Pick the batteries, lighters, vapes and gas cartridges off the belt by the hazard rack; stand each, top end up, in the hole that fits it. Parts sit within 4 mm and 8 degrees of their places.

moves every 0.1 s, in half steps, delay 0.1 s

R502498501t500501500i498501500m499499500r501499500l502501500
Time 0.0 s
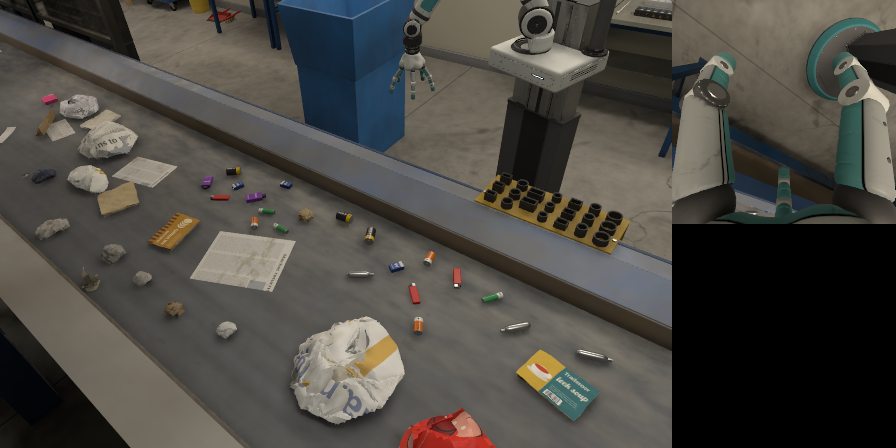C542 R562742735500600500555500417158t500410647i585472647m553573647r447573647l415472647e624599721

Rt500505500i494502501m496495501r504495501l506502501
Rt500518505i480506505m488483505r512483505l520506505
Rt500520505i480506505m488483505r512483505l520506505
Rt500518503i482506503m488483503r512483503l520507503
Rt500510501i488504501m488483502r512483502l520507502
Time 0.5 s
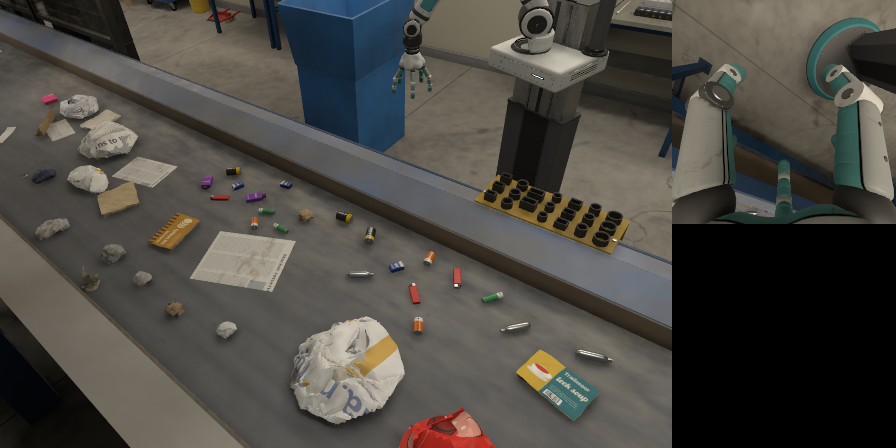C542 R562742735500600500555500417131t500426651i569477651m543559651r457559651l431477651e623599721

Rt500508499i492503499m488483500r512483500l520507500
Rt500508499i493502499m488483499r512483499l520506499
Rt500510497i494502498m488484497r512484497l519506497
Rt500512496i494502498m490486496r512484496l516505496
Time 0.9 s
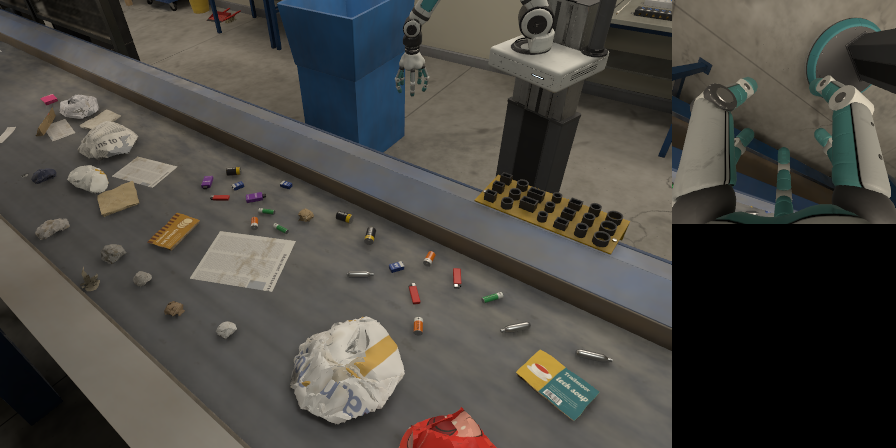C542 R562742735500600500555500417094t500438651i557481651m530542652r470542652l452484652e623599721

Rt500510497i494502498m492489496r512484495l512504496
Rt500506498i494502497r511485493
Ri494502497r511485492
Rr510486491
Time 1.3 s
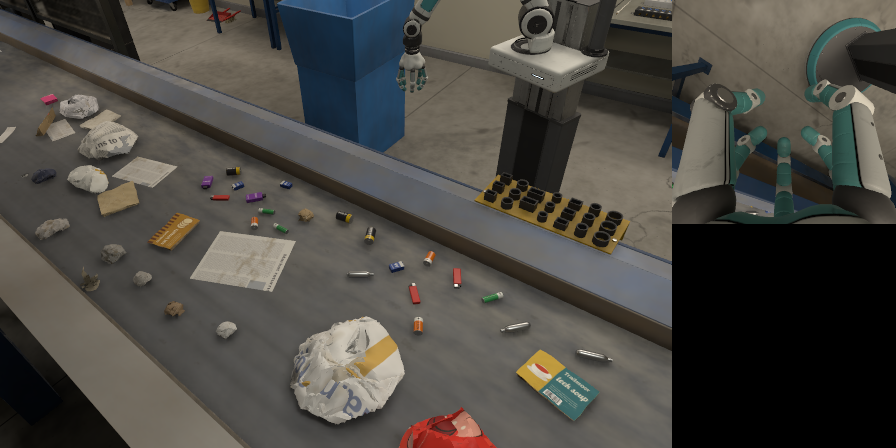C542 R562742735500600500555500417052t500452647i548484648m518524647r486519646l471491647e623599721

Ri499501500r510487490
Rr509487489
R504498500r509488488
Rr508489487
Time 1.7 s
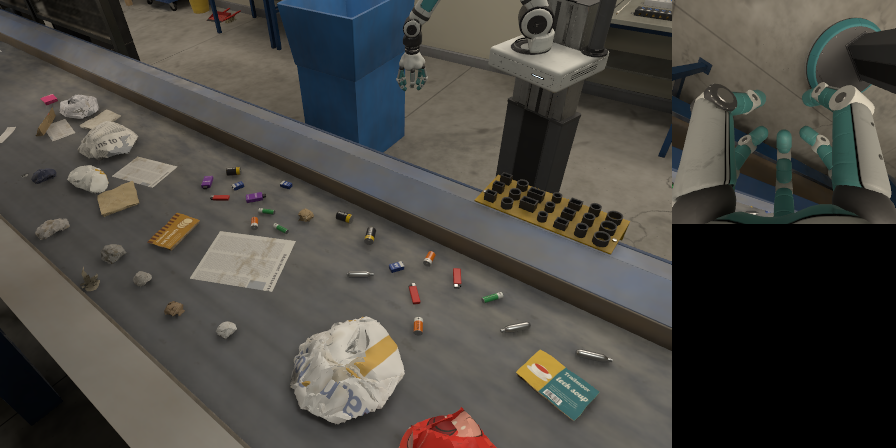C542 R562742735500600500555500417037t500453647i545486647m517523647r498503634l472491647e623599721

Rr507490486
Rr507491486
Rr506492485
Rr505493485
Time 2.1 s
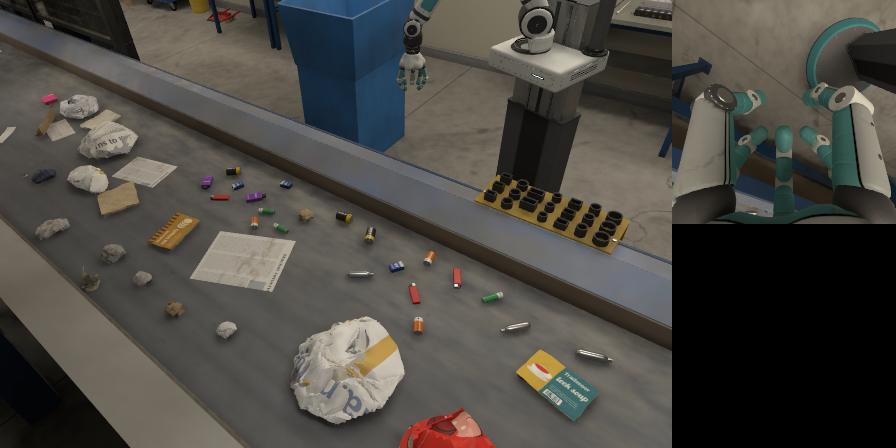C542 R563742735500600500555500417043t500453647i545486647m517523647r508490618l472491647e624599721

R502508501r503495487e500510500
R502526501r502497489e500528500
R502542501r501499491e500542500
R502548501r500500493e497548501
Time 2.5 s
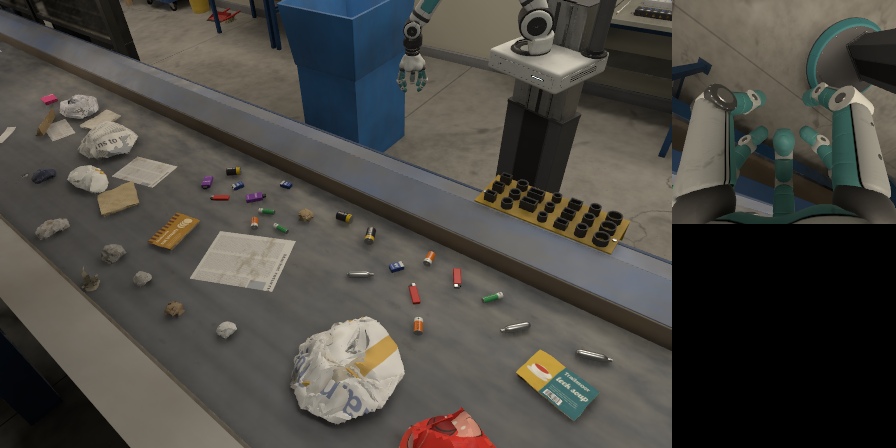C542 R563744735500600500555500417048t500453647i545486647m517523647r512483603l472491647e623602721

R502550501r500501495e495548502
R503546499e497544501
R503536499e503538499
R502520501e510528498
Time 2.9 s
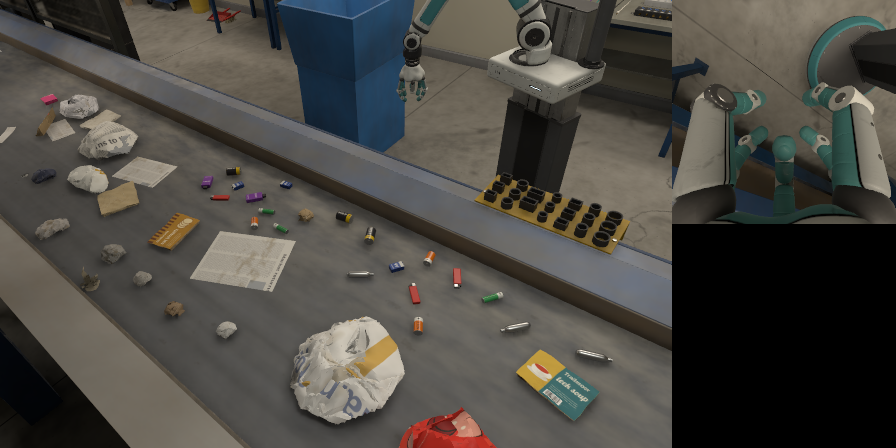C542 R563755735500600500555500417048t500453647i545486647m517523647r513483594l472491647e623612722

hold
hold
hold
hold
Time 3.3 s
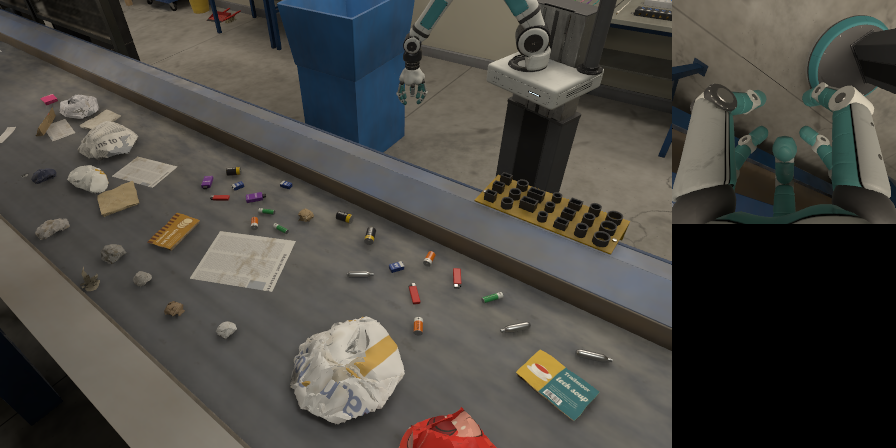C542 R563759735500600500555500417048t500453647i545486647m517523647r513483593l472491647e624616721

hold
R501484498
R499470497500502500500
R494468495502508501500
